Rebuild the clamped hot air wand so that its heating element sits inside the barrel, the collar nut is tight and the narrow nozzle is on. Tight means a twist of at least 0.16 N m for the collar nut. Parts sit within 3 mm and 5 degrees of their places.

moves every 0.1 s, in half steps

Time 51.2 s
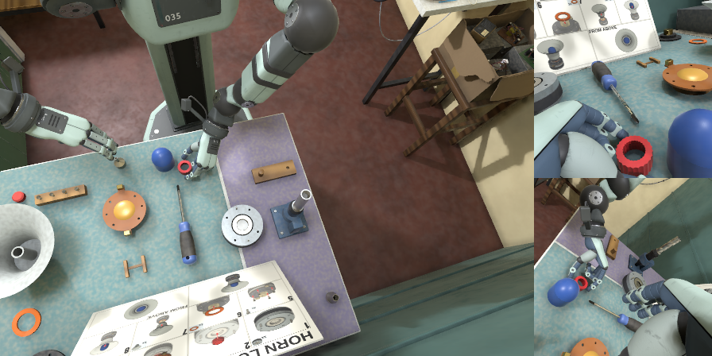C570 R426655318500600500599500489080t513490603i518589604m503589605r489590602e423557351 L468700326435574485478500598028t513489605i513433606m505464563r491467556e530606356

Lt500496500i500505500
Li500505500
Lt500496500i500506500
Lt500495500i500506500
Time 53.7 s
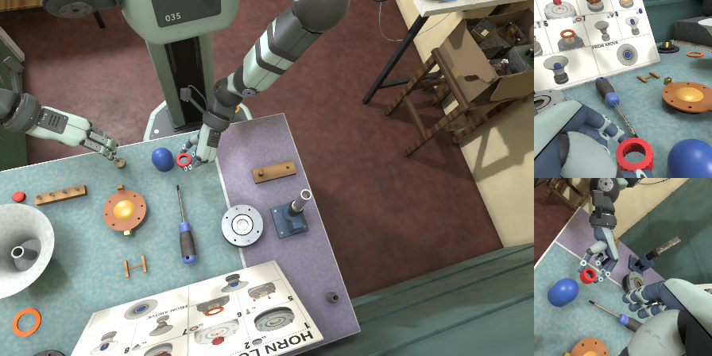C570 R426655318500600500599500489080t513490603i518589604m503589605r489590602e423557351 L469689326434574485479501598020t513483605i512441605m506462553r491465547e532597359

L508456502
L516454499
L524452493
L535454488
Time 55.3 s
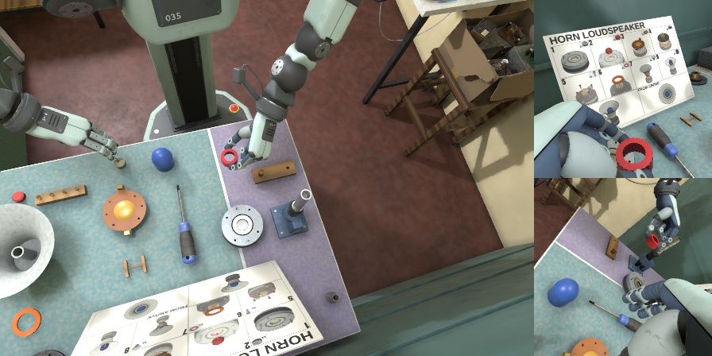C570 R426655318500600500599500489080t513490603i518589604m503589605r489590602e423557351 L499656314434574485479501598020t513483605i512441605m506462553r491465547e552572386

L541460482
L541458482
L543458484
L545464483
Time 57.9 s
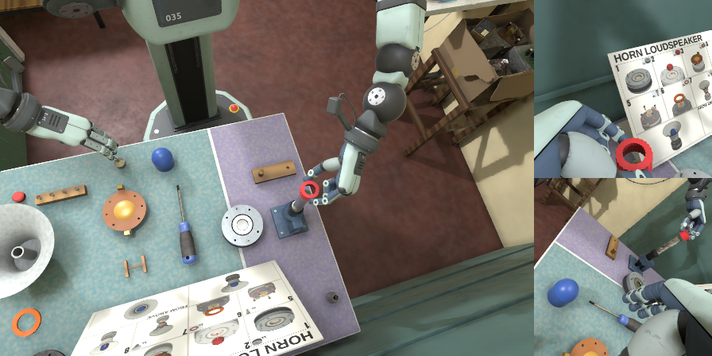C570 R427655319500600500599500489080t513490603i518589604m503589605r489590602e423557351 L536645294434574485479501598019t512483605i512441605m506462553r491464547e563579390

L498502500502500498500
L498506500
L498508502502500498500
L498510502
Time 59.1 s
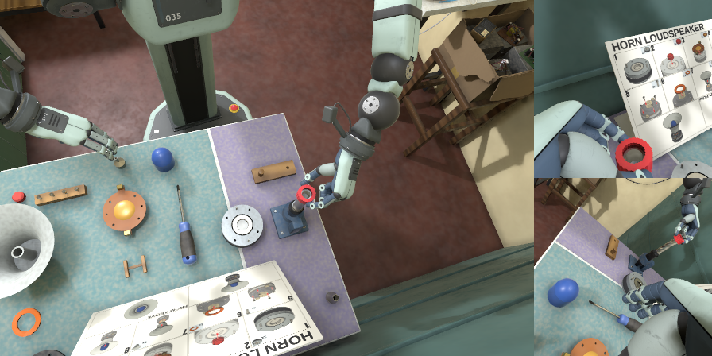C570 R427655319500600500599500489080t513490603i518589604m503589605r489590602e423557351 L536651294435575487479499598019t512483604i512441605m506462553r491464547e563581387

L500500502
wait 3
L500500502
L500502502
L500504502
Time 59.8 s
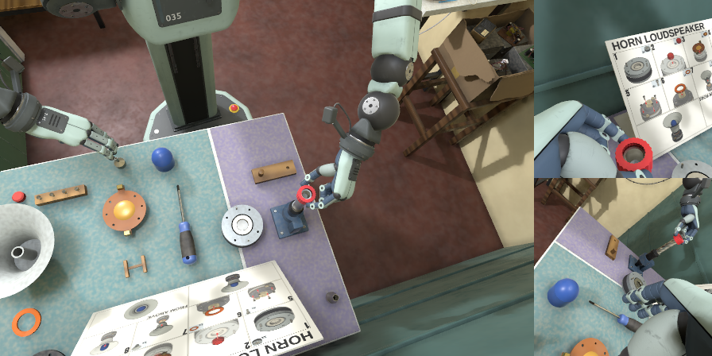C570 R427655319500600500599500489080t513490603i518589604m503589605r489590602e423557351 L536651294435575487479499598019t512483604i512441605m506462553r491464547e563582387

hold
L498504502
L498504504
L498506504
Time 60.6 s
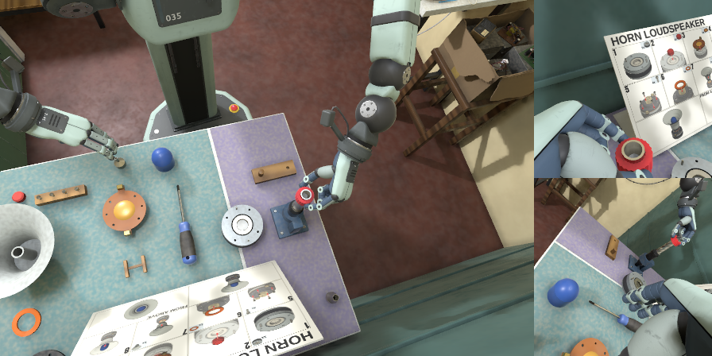C570 R427655318500600500599500489080t513490603i518589604m503589605r489590602e423557351 L536654294435575487479498598019t512483604i512441605m506462553r491464547e564583386

L500510504
L500510504
L500510504
L500512504
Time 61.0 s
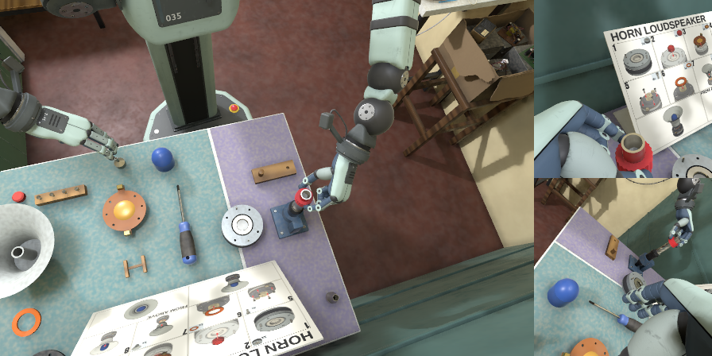C570 R427655319500600500599500489080t513490603i518589604m503589605r489590602e423557351 L536656294435575487479499598019t512483604i512441605m506462553r491464547e564584386

L498512502
L498512502
L498510502
L500512502
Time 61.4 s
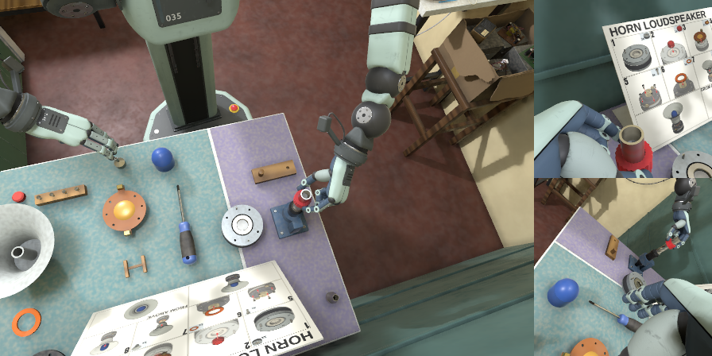C570 R427655318500600500599500489080t513490603i518589604m503589605r489590602e423557351 L536659294435575487479499598019t512483604i512441605m506462553r491464547e564585385

L500512502
L500510502
L500508502
L498510502
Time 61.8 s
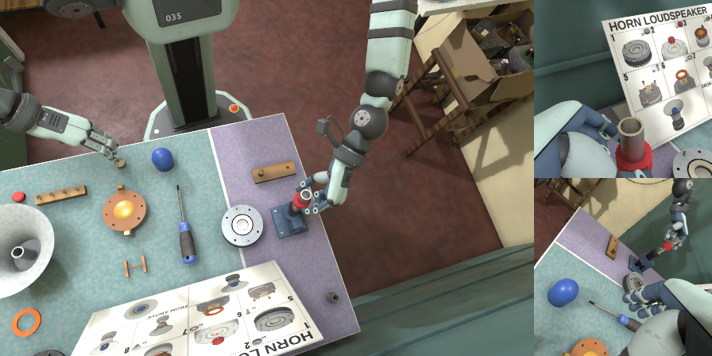C570 R427655318500600500599500489080t513490603i518589604m503589605r489590602e423557351 L536661294435575487479499598019t512483604i512441605m506462553r491464547e565587384

L498512502
L498510502
L498508502
L498510502
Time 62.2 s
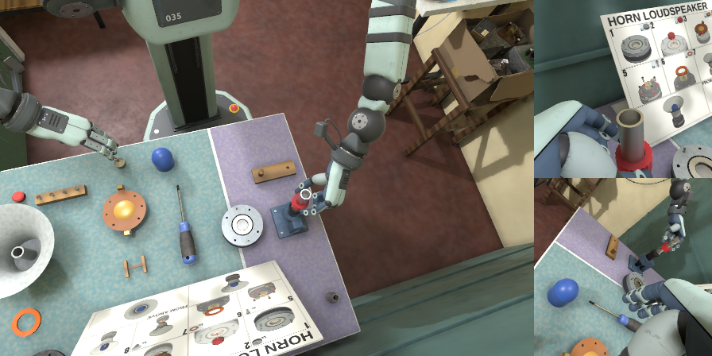C570 R427655318500600500599500489080t513490603i518589604m503589605r489590602e423557351 L536664294435575487479499598019t512483604i512441605m506462553r491464547e565588383

L500512502
L500512502
L500510502
L500508502
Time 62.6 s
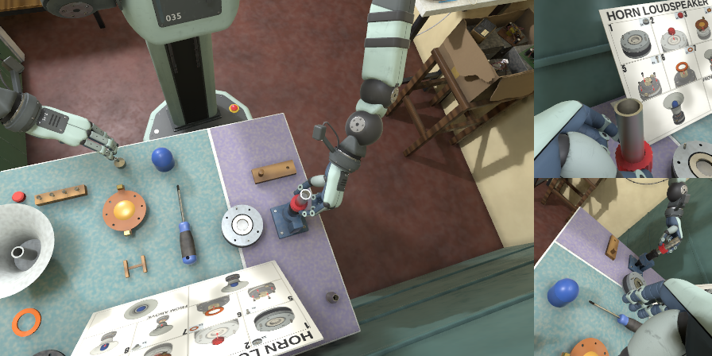C570 R427655318500600500599500489080t513490603i518589604m503589605r489590602e423557351 L536667294435575487479499598019t512483604i512441605m506462553r491464547e565590382

L500508502
L500508502
L500508502
L500506502
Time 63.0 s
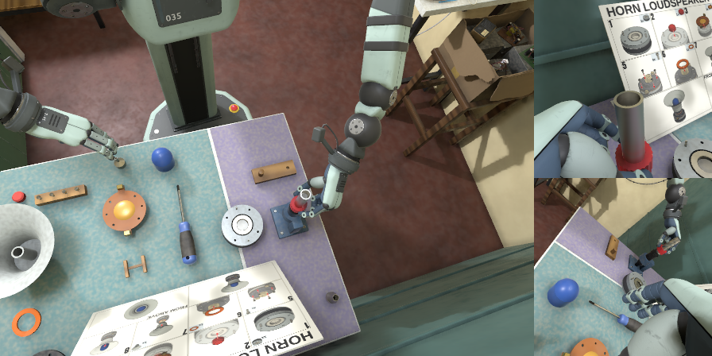C570 R427655318500600500599500489080t513490603i518589604m503589605r489590602e423557351 L536669294435575487479499598019t512483604i512441605m506462553r491464547e565591381

L500506502
L500506502t503482496
L500506502
L500504502
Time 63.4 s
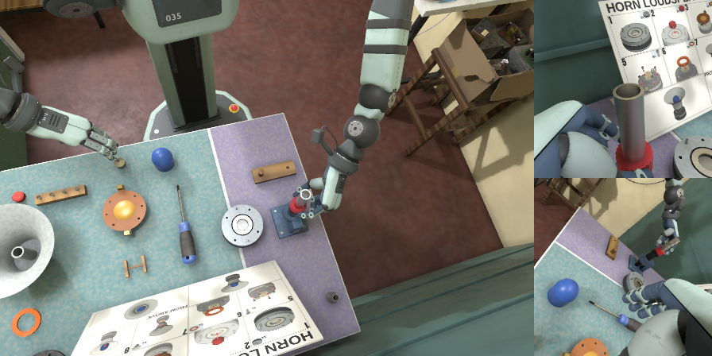C570 R427655318500600500599500489080t513490603i518589604m503589605r489590602e423557351 L536670294435575487479499598019t514483604i512441605m506462553r491464547e565592381

L500504504
L500504504
L500506502
L500506500
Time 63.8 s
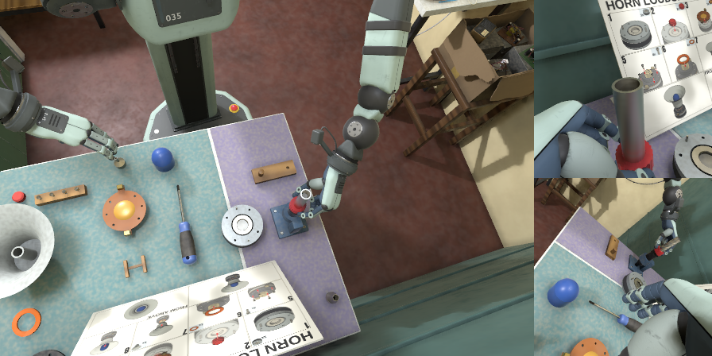C570 R427655319500600500599500489080t513490603i518589604m503589605r489590602e423557351 L536671294435575487479499598020t514483605i512442605m506462553r491464547e565593380

L500504500t500482496
L500498502
hold
hold
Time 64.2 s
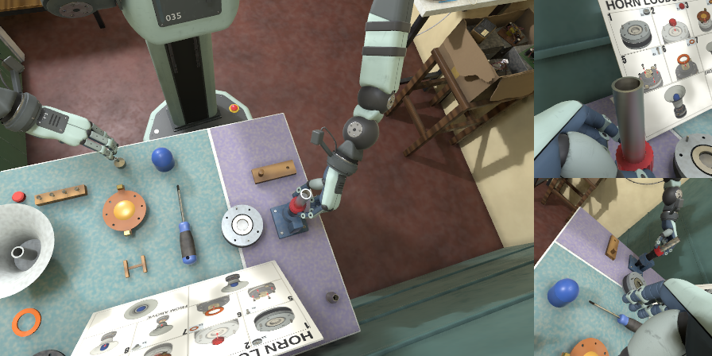C570 R427655318500600500599500489080t513490603i518589604m503589605r489590602e423557351 L536671294435575487479499598020t514484605i513442605m506462553r491464547e565593380

hold
hold
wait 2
L498500502500504500500
L498500500500510500500
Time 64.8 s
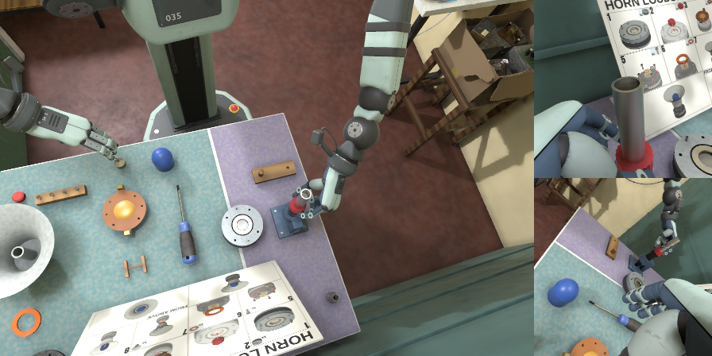C570 R427655319500600500599500489080t513490603i518589604m503589605r489590602e423557351 L536671294435575488481499598020t514484605i512442605m506462553r491464547e565593380

L500502500500518500500t500481495
L500502500500522500500
L498502500500524500500
L498500498500526500500
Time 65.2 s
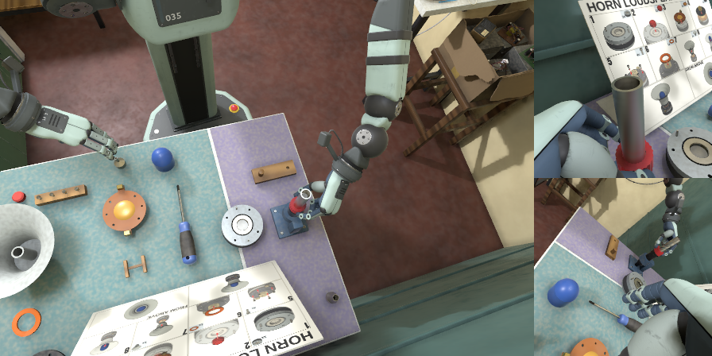C570 R426655319500600500599500489080t513490603i518589604m503589605r489590602e423557351 L536672294433575498496499600020t514484605i512442605m506462553r491464547e566597378

L498500498500526500500
L498502498500526500500
L498500500500524500500
L498500500500524500500
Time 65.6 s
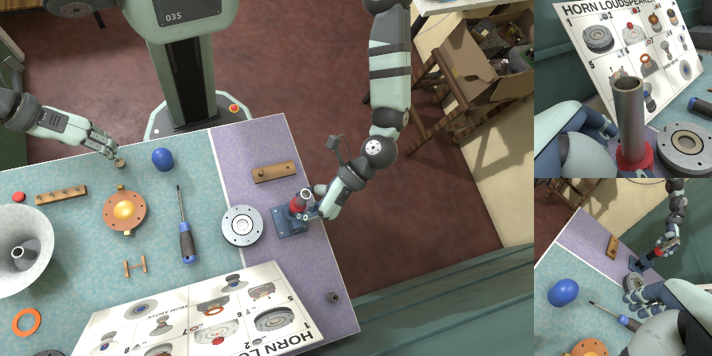C570 R427655319500600500599500489080t513490603i518589604m503589605r489590602e423557351 L536671294434575510514499599020t514484604i512442605m506462553r491464547e565602375

L498502500500526500500
L498500500500526500500
L498500500500526500500
L498500500500526500500t499481495
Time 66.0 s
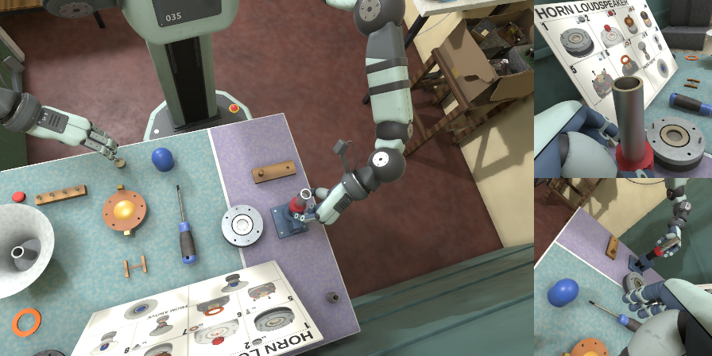C570 R427655319500600500599500489080t513490603i518589604m503589605r489590602e423557351 L536672294437575522532499595020t514484604i513442605m506462553r491464547e564610372

L496500500500524500500
L496502500500522500500
L498500500500516500500
L498500502500510500500
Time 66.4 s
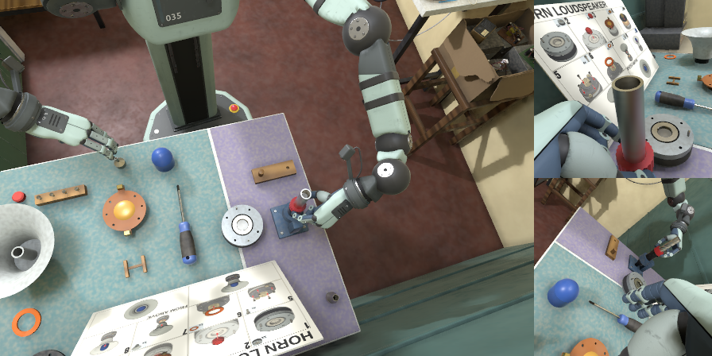C570 R427655319500600500599500489080t513490603i518589604m503589605r489590602e423557351 L535672294441575531545499589020t513484604i513442605m506462553r491464547e561619368

L498500502
L498500502500502500500
hold
hold
Lt499488498i502511498
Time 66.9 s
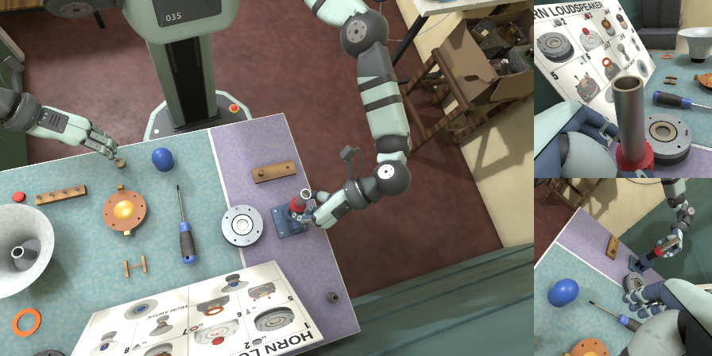C570 R427655319500600500599500489080t513490603i518589604m503589605r489590602e423557351 L535672294441575532546499589020t513484604i513442605m506462553r491464547e560621368

Lt500497500i501503500
Lt500501500i500499500
hold
Lt499500500i500499500
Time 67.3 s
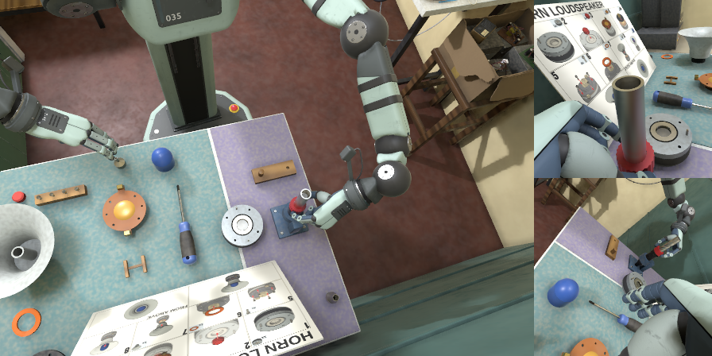C570 R427655318500600500599500489080t513490603i518589604m503589605r489590602e423557351 L535672293441575532546499589023t514486605i513441605m506462553r491464547e560621368

Lt499500500i500499500
Lt500503500i500496500
Lt500506500i500491500m500501503r500501503
Lt500509500i500490500m500502506r500502505
Lt499505500m500502506r500502506
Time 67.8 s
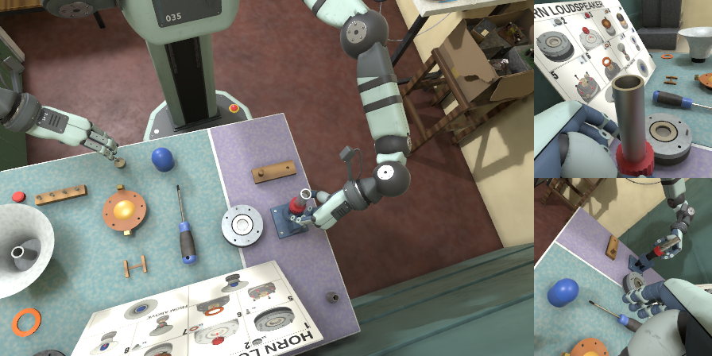C570 R427655318500600500599500489080t513490603i518589604m503589605r489590602e423557351 L535672293441575532546499589031t513491605i513433606m506463555r491465549e560621368

Lt499501500m500501506r500501505
Lm500500504r500501504
hold
L500498504500496500500m500499502
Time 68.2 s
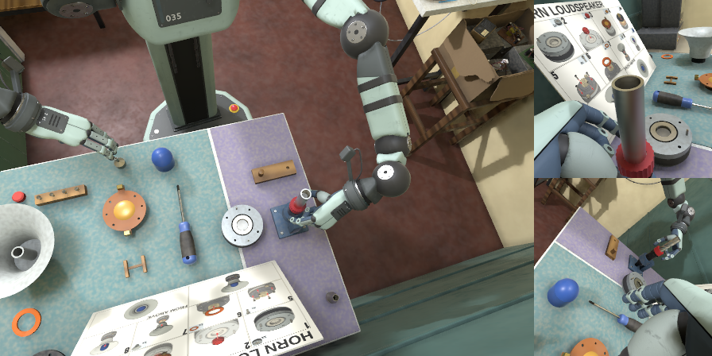C570 R427655318500600500599500489080t513490603i518589604m503589605r489590602e423557351 L535672293441575532546499589034t513493605i513430605m506464561r492466555e560621368

L500500504500492500500
L500500504500486500500
L500498504500478500500
L502498506500470500500
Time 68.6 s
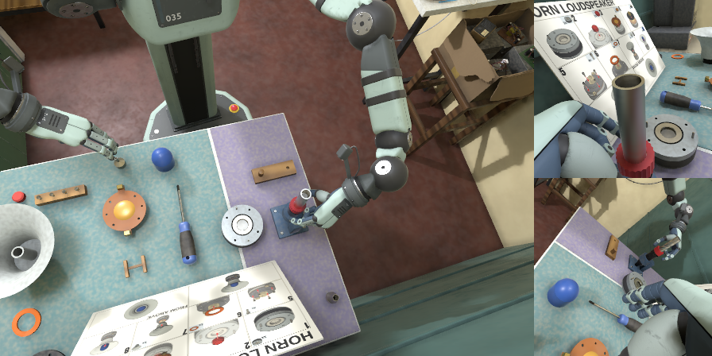C570 R427655318500600500599500489080t513490603i518589604m503589605r489590602e423557351 L535672293438574526537499593034t513492605i513430605m506463562r492467555e562615370

L502498506498466500500
L502498506498464500500
L502498508500464500500
L502500508500462500500
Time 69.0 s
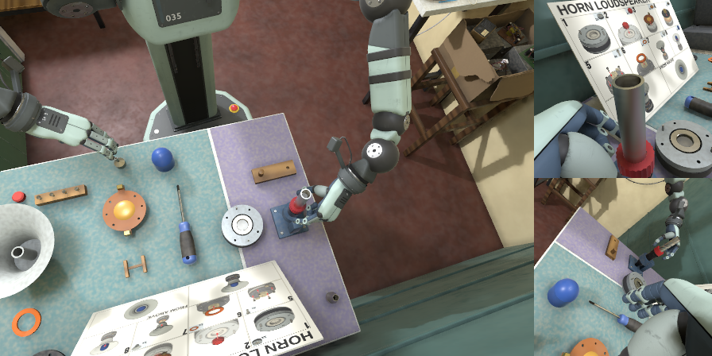C570 R427655319500600500599500489080t513490603i518589604m503589605r489590602e423557351 L536672294434574509513499599034t513492605i513430605m506463562r492467555e565603375

L500500506500462500500
L500500506500464500500
L500500506498464500500
L500498506498464500500
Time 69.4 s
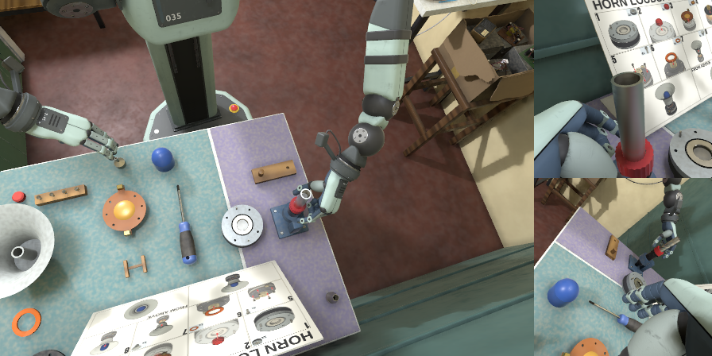C570 R427655318500600500599500489080t513490603i518589604m503589605r489590602e423557351 L536672294434574491486499599034t513492605i513430605m506463562r492467555e565595379

L500498506500464500500
L500498506500462500500
L500498506500462498500
L498498506500464498500
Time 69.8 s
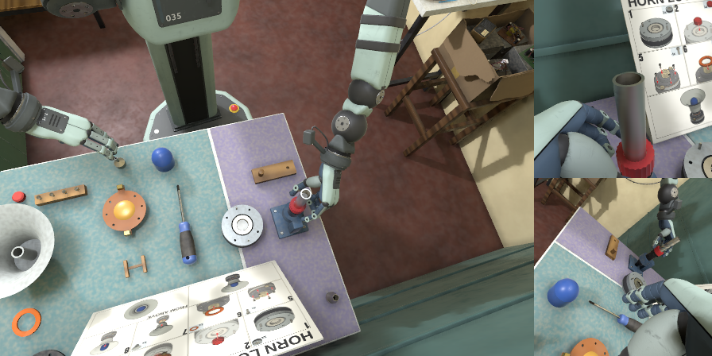C570 R427655319500600500599500489080t513490603i518589604m503589605r489590602e423557351 L536672294439574473460500591034t513492605i513430605m506463562r492467555e564589381

L498498506500464500500
L498500506500464500500
L498498506500462500500
L496498506500462500500
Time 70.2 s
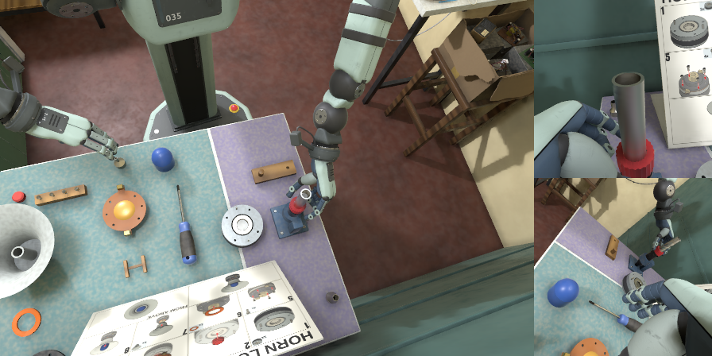C570 R427655318500600500599500489080t513490603i518589604m503589605r489590602e423557351 L536672294448574458437500578034t513492605i513430605m506463562r492467555e560586380

L496498506500464500500
L498498506500464498500
L498498506500464498500
L496500504500462500500
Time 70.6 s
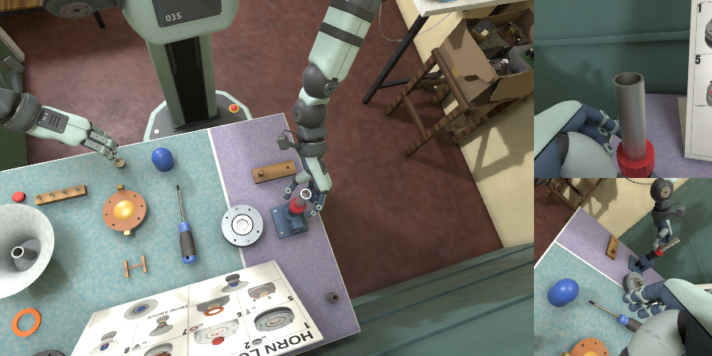C570 R426655318500600500599500489080t513490603i518589604m503589605r489590602e423557351 L536672295461575446419500559034t513492605i513430605m506463562r492467555e552583376

L496500504500462500500
L496500504500462500500
L496500504500462500500
L496500504500462500500
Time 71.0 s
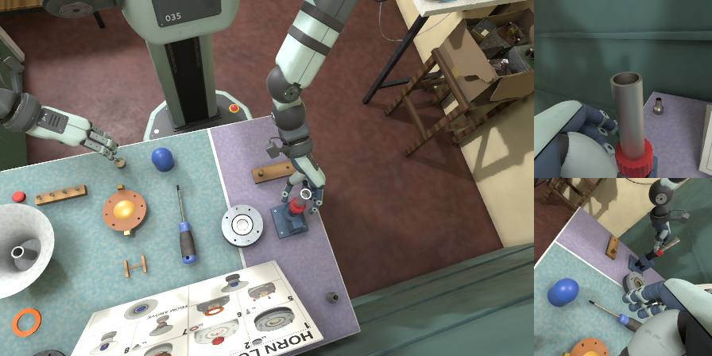C570 R426655318500600500599500489080t513490603i518589604m503589605r489590602e423557351 L536672295476575438406500535034t513492605i513430605m506463562r492467555e542584369

L496498504500462498500
L498498504498462498500
L498500504498462500500
L498500502500462500500
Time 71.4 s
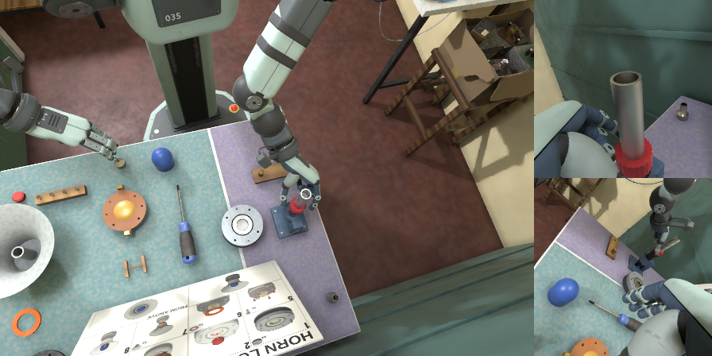C570 R426655318500600500599500489080t513490603i518589604m503589605r489590602e423557351 L535672295494574433400500509034t513492605i513430605m506463562r492467555e531587363

L498500502500464500500
L498498502500464500500
L498498504500466500500
L496498504500470500500
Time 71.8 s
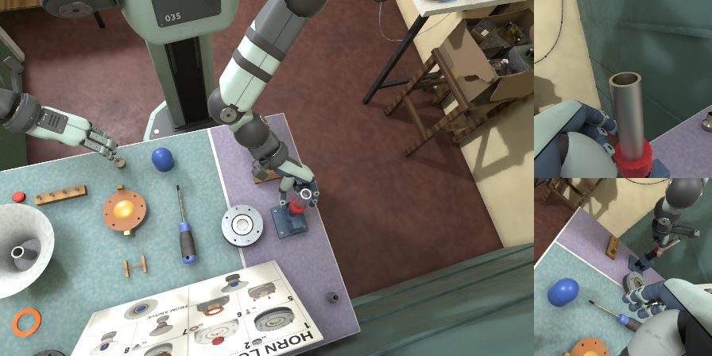C570 R426655318500600500599500489080t513490603i518589604m503589605r489590602e423557351 L535672295511574434401500483034t513492605i513430605m506463562r492467555e522592359

L498500504500476500500
L500500502500484500500e468512494
L502500502500492500500
hold
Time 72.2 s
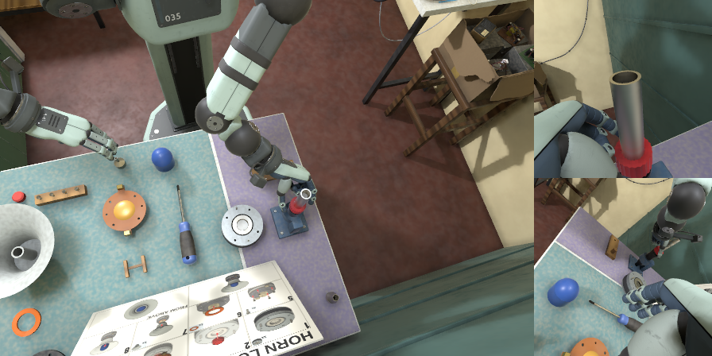C570 R426655318500600500599500489080t513490603i518589604m503589605r489590602e423557351 L535672295520575436404500471034t513492605i513430605m506463562r492467555e516595358

L502498502500498500500
hold
hold
Lt500499500i500502500
Lt500496500i500505500
